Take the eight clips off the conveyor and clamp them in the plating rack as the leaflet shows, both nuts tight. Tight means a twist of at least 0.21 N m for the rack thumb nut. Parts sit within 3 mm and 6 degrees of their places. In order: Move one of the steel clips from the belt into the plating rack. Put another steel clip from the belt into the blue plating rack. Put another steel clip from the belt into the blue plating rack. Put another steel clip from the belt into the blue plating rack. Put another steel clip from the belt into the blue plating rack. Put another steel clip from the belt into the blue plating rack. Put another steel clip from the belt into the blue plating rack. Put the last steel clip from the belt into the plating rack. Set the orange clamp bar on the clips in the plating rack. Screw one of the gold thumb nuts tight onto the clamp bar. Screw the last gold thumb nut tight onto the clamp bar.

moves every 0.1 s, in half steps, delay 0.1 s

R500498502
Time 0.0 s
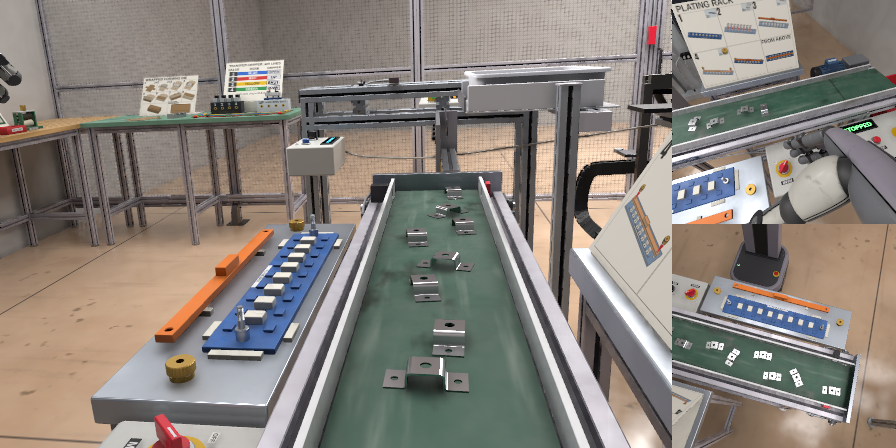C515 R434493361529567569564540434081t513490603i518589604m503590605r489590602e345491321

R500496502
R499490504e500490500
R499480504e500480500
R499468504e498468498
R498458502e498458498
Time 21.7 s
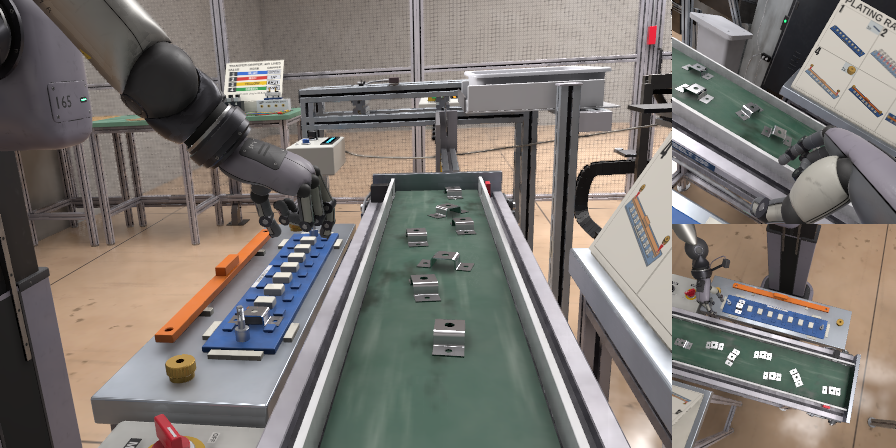C515 R488539398509593537597500476027t513512604i513567605m505537562r492534555e420443362

B496551501
B495556501
B495557501
B495553501
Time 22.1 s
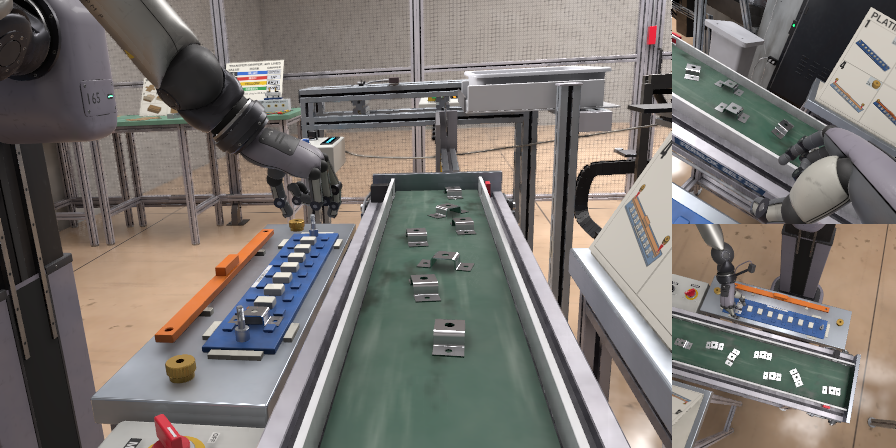C515 R490539421509593536597500476027t513512604i513567605m505537562r492534555e422443383

B496545501
B497534500
B498520500
hold
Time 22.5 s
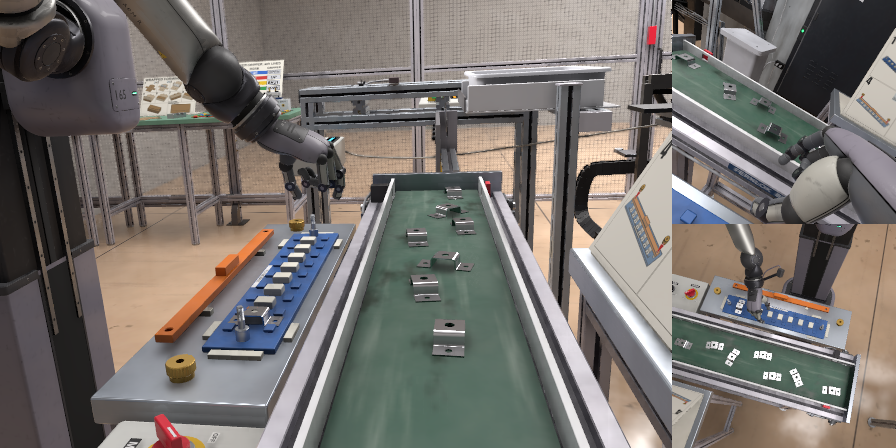C515 R491539442509593536597500476027t513512604i513567605m505537562r492534555e423443403

hold
hold
hold
hold
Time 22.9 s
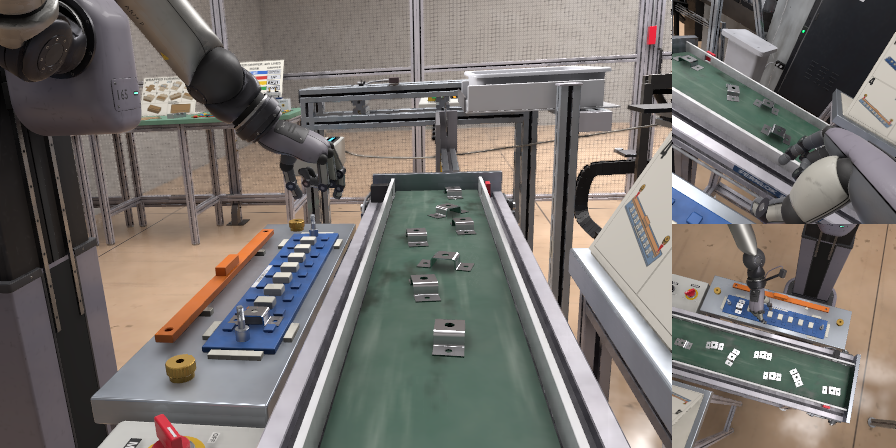C515 R491539442509593536597500476027t513512604i513567605m505537562r492534555e423443405

hold
hold
hold
R514498490500502500500
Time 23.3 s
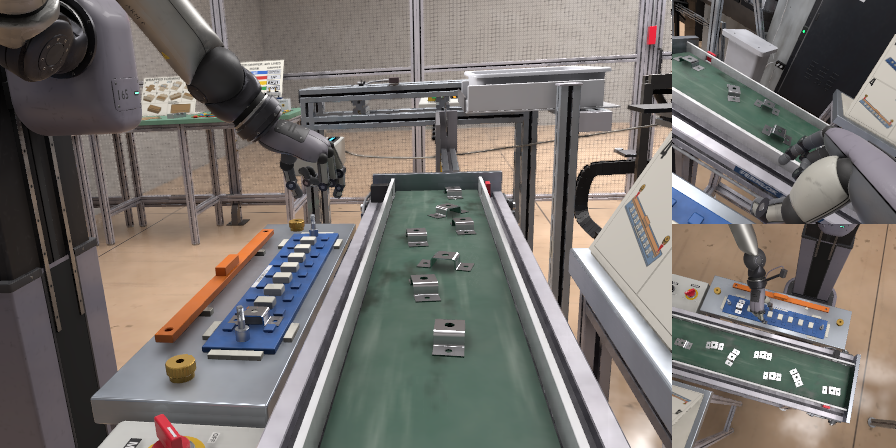C515 R491539443509593536597500476027t513512604i513567605m505537562r492534555e423443405

R531498479502504499500
R555498459504506499500
R573498444506508498500
R587496434506510498500
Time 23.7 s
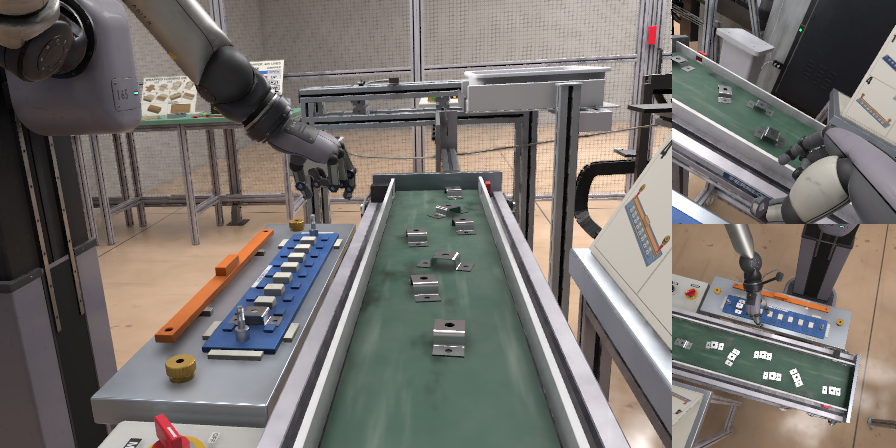C515 R496539439510592537597500474027t513512604i513567605m505537562r492534555e425444405

R592496430507512496500
R592496430507512496500
R590496429507512496500
R588502429505512496500
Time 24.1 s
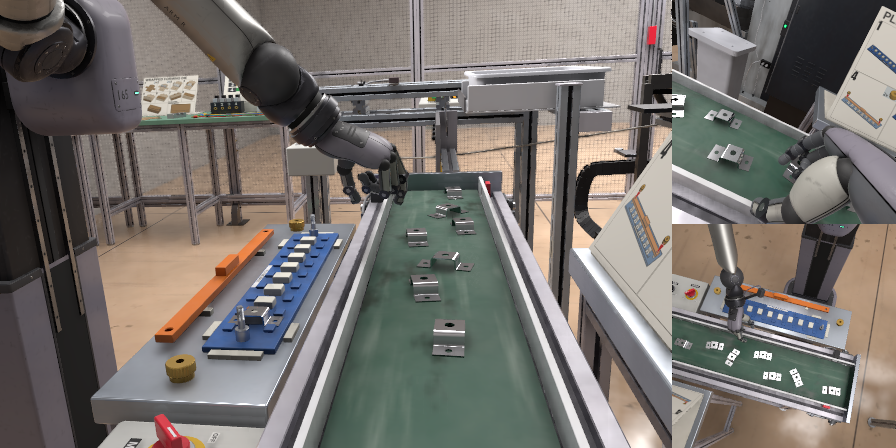C515 R512539426513590540595500468027t513512604i513567605m505537562r492534555e431449406

R582510437505512496500
R560526454
R534534474501506498500
R512528490
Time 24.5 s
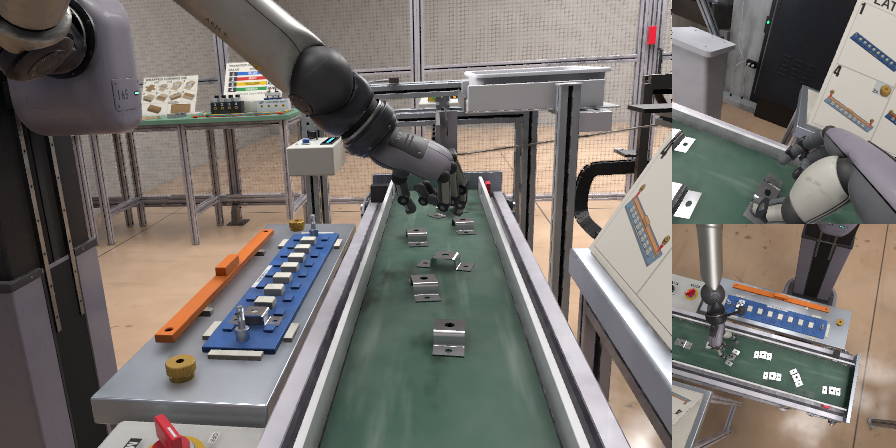C515 R527541415517589543593500462027t513512604i513567605m505537562r492534555e439457407

hold
hold
R499498502500500500500
hold
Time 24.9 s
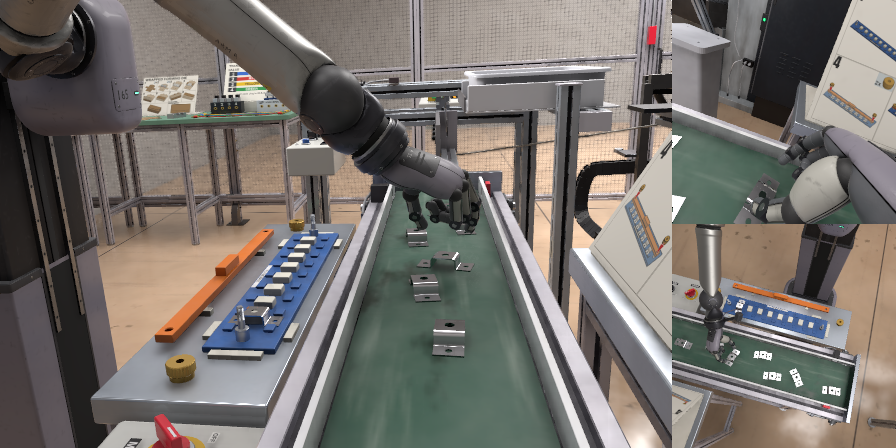C515 R529544413518589543592500461027t513512604i513567605m505537562r492534555e440461407

hold
R499510502t500501500
R499524502t500505500i500495500
R499540502t500502500i500498500
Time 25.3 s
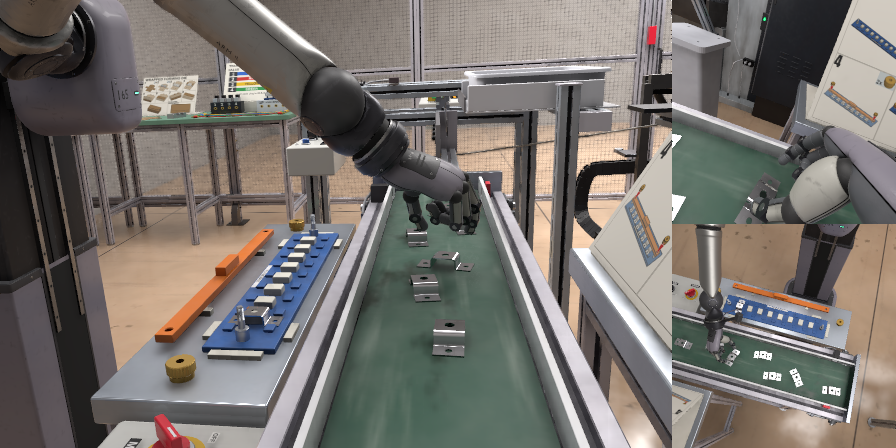C515 R529546413518589543592500461027t513512604i513567605m505537562r492534555e440461407

R498546501t500505500i500495500
R499538502t499500500i500501500
R499526502i500501500
R499514502
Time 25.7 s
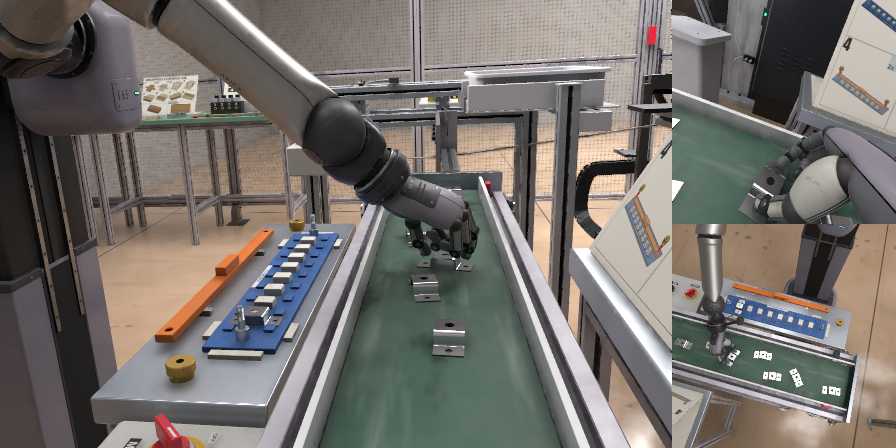C515 R529553413518589543592500461022t513516605i513563605m505537562r492534555e441468405

Rt500499500
hold
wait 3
R497500503
hold
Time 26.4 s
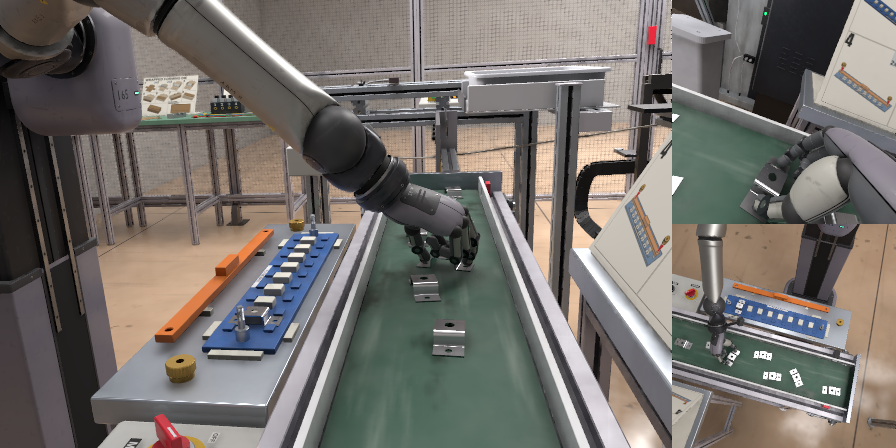C515 R529554413518589543592500461023t513515604i513565605m505537562r492534555e441470405

Rt499499500
Rt499498500
hold
hold
Rt499504500i500495500
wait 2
